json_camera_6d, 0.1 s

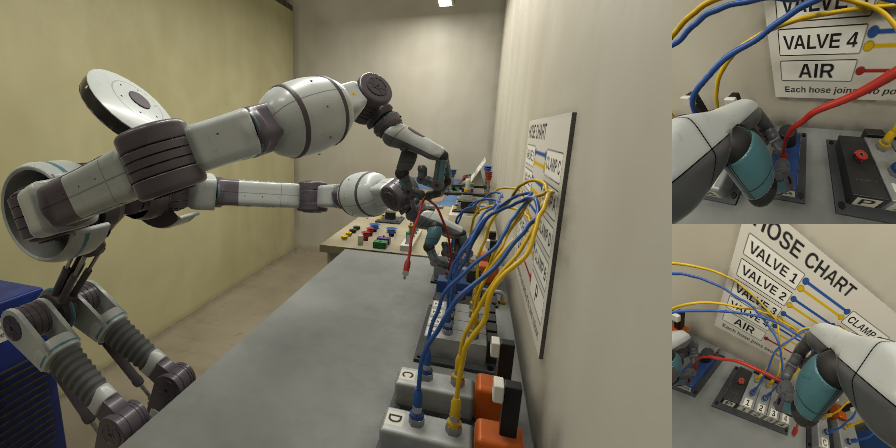R 196 -53 906, 6 98 18, 92 2 -40, 0, tips 24 47 134, 28 66 136, 9 56 79. L 304 120 1101, 4 97 -24, -99 1 -10, 0, tips 24 -43 133, 27 -70 136, 9 -56 78. Base. Camera 433, 1 -97 -22
{"right": {"position": [0.196, -0.053, 0.906], "rotation": [0.395, -0.191, 0.898, 0.917, 0.019, -0.399], "gripper": 0.000, "thumb": [0.024, 0.047, 0.134], "index": [0.028, 0.066, 0.136], "middle": [0.009, 0.056, 0.079]}, "left": {"position": [0.304, 0.120, 1.101], "rotation": [0.096, -0.242, -0.966, -0.995, 0.014, -0.103], "gripper": 0.000, "thumb": [0.024, -0.043, 0.133], "index": [0.027, -0.070, 0.136], "middle": [0.009, -0.056, 0.078]}, "base": [0.000, 0.000, 0.000]}

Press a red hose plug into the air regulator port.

{"right": {"position": [0.195, -0.053, 0.906], "rotation": [0.395, -0.192, 0.898, 0.917, 0.019, -0.399], "gripper": 0.000, "thumb": [0.025, 0.055, 0.130], "index": [0.029, 0.057, 0.131], "middle": [0.009, 0.056, 0.079]}, "left": {"position": [0.303, 0.097, 1.086], "rotation": [0.095, -0.243, -0.965, -0.995, 0.015, -0.102], "gripper": 0.000, "thumb": [0.024, -0.042, 0.133], "index": [0.027, -0.071, 0.136], "middle": [0.009, -0.055, 0.079]}, "base": [0.000, 0.000, 0.000]}
